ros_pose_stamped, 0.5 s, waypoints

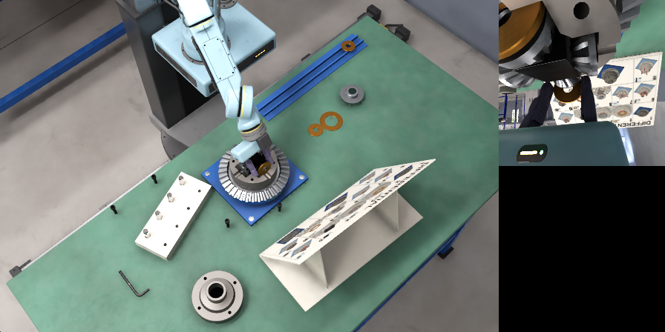R 595 -202 114, 56 -1 -83, 0 100 -1, 45. Base. Camera 1175 -712 1453, -39 30 -87, 66 75 -4
pose: {position: {x: 0.5950, y: -0.2020, z: 0.1142}, orientation: {x: -0.001, y: 0.956, z: -0.005, w: 0.292}}
gripper: {position: 0.0450}
base: {forward: 0.0000, left: 0.0000, turn_left: 0.000}

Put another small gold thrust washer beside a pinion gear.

pose: {position: {x: 0.5947, y: -0.2005, z: 0.1078}, orientation: {x: 0.001, y: 0.955, z: -0.001, w: 0.297}}
gripper: {position: 0.0391}
